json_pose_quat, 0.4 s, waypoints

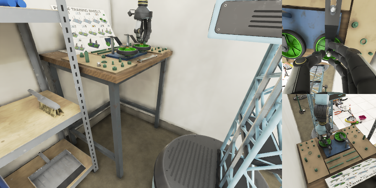R 596 -252 902, 0 0 -100, -3 -100 0, 19, tips 0 -23 176, 30 6 178, 0 19 178, -30 8 178. Base. Camera 149 586 1012, 40 -78 -49, -88 -48 3
{"arm": {"position": [0.596, -0.252, 0.902], "rotation": [0.001, -1.000, 0.016, 0.001], "gripper": 0.019, "thumb": [0.000, -0.023, 0.176], "index": [0.030, 0.006, 0.178], "middle": [0.000, 0.019, 0.178], "ring": [-0.030, 0.008, 0.178]}, "base": [0.000, 0.000, 0.000]}

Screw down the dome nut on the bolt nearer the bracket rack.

{"arm": {"position": [0.596, -0.253, 0.902], "gripper": 0.000, "thumb": [0.000, -0.015, 0.174], "index": [0.030, 0.003, 0.177], "middle": [0.000, 0.014, 0.176], "ring": [-0.030, 0.008, 0.177]}, "base": [0.000, 0.000, -0.001]}
